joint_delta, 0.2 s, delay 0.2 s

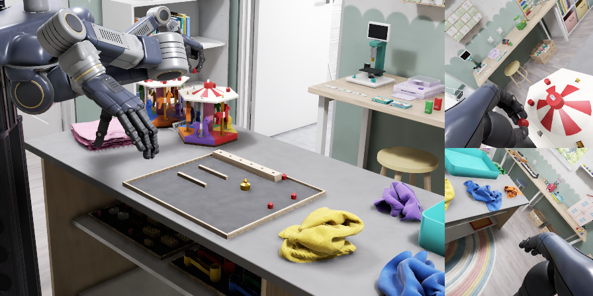R joints 3 106 62 109 -76 -112 -86, 298 -468 387, 2 0 -100, 94 -34 2, 96, tips 15 -12 123, 21 106 124, 4 106 125, -13 107 122, -28 104 102. L joints 91 70 -45 61 62 -76 -22, 349 722 249, 7 3 -100, -90 -43 -8, 8, tips 14 -35 125, 24 -59 125, 6 -58 125, -10 -42 57, -22 -41 53. Torso joints 577. Base. Camera 502 -1612 816, -2 94 -35, 100 3 2

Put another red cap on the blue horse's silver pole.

R499500500500500500500500t500500500 L502489498503494508497492t501492498i499505499m500502499r500500500l501500500 B500500500
